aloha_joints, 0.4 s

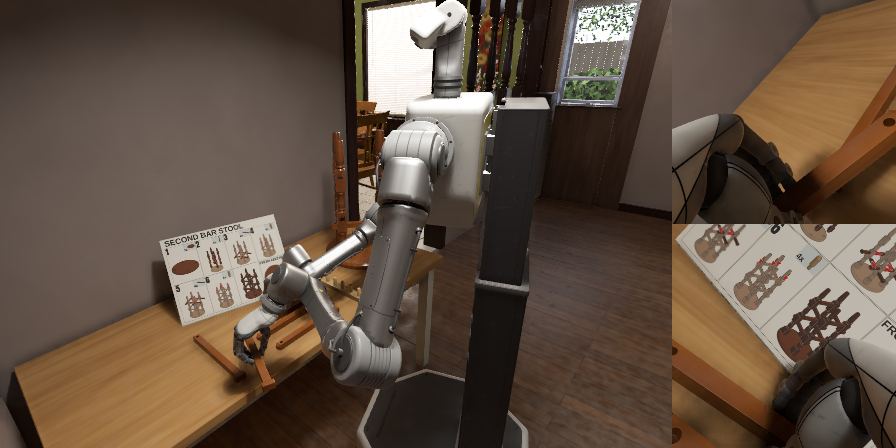R joints 29 5 -62 64 -10 -68 87, 606 0 617, 0 0 -100, 96 -27 0, 34, tips 14 25 134, 25 76 135, 6 76 135, -11 77 131. L joints 0 38 -41 114 -10 -89 94, 460 329 703, 0 0 -100, -70 -72 0, 14, tips 16 -33 134, 24 -64 135, 6 -64 135, -11 -62 131. Torso joints 742. Base. Camera -100 979 1411, 39 -84 -39, -91 -41 -4
[0.001, 0.657, -0.724, 1.985, -0.174, -1.551, 1.640, 0.14, 0.016, -0.033, 0.134, 0.024, -0.064, 0.135, 0.006, -0.064, 0.135, -0.011, -0.062, 0.131, 0.506, 0.086, -1.075, 1.122, -0.176, -1.187, 1.527, 0.33, 0.014, 0.025, 0.134, 0.025, 0.076, 0.135, 0.006, 0.076, 0.135, -0.011, 0.077, 0.131, 0.742, 0.000, 0.000, 0.000]

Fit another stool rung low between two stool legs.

[0.001, 0.657, -0.724, 1.985, -0.174, -1.552, 1.639, 0.00, 0.014, -0.061, 0.123, 0.023, -0.050, 0.129, 0.006, -0.056, 0.132, -0.011, -0.057, 0.129, 0.505, 0.087, -1.075, 1.123, -0.177, -1.187, 1.528, 0.26, 0.015, 0.029, 0.134, 0.025, 0.072, 0.135, 0.006, 0.072, 0.135, -0.011, 0.072, 0.131, 0.742, 0.000, 0.000, 0.000]
